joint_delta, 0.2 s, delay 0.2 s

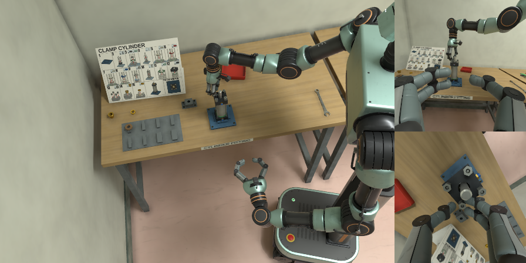R joints 42 3 54 2 -96 -78, 625 -263 1041, 0 0 -100, 24 97 0, 14, tips 0 -16 146, 12 15 147, -12 14 146. L joints -11 11 83 114 -73 -20, 422 95 1080, 37 -92 11, -93 -37 0, 29, tips 0 24 129, 12 -23 131, -12 -23 131. Torso joints 943. Base. Camera 371 761 2317, 19 -52 -84, -97 -21 -9

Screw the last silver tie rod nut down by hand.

R500500500500500501487t500508500i500495500m500494500 L500500500499500500499t500500500i500501500m500500500 B500500500
